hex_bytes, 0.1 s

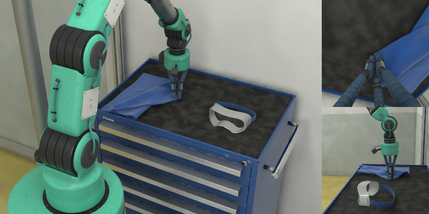R 57 1106 1692, 0 100 0, -82 0 -57, 7. Camera 2082, 0 57 82, 100 1 0

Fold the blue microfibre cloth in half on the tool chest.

7E68017C17F37FF839F54
